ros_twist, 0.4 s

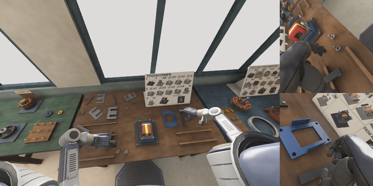R 412 -393 834, -1 15 -99, 83 56 8, 16, tips 17 25 106, 17 69 108, 6 44 74, -10 40 66, -21 39 60. L 269 192 860, 12 -1 -99, 9 100 0, 96, tips 15 12 123, 23 -106 124, 6 -106 125, -10 -40 66, -21 -39 60. Base. Camera 109 -9 1541, 65 -7 -76, -10 -99 0

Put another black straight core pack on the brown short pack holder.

right_twist: {linear: {x: -0.006, y: -0.008, z: 0.002}, angular: {x: -0.12, y: -0.07, z: 0.68}}
right_gripper: {position: 0.016}
right_thumb: {thumb_x: 0.000, thumb_y: 0.000, thumb_z: 0.000}
right_index: {index_x: 0.000, index_y: 0.000, index_z: 0.000}
right_middle: {middle_x: 0.000, middle_y: 0.000, middle_z: 0.000}
right_ring: {ring_x: 0.000, ring_y: 0.000, ring_z: 0.000}
right_little: {little_x: 0.000, little_y: 0.000, little_z: 0.000}
left_twist: {linear: {x: 0.000, y: 0.000, z: 0.000}, angular: {x: 0.00, y: 0.00, z: 0.00}}
left_gripper: {position: 0.096}
left_thumb: {thumb_x: 0.000, thumb_y: 0.000, thumb_z: 0.000}
left_index: {index_x: 0.000, index_y: 0.000, index_z: 0.000}
left_middle: {middle_x: 0.000, middle_y: 0.000, middle_z: 0.000}
left_ring: {ring_x: 0.000, ring_y: 0.000, ring_z: 0.000}
left_little: {little_x: 0.000, little_y: 0.000, little_z: 0.000}
cmd_vel: {linear: {x: 0.000, y: 0.000}, angular: {z: 0.000}}
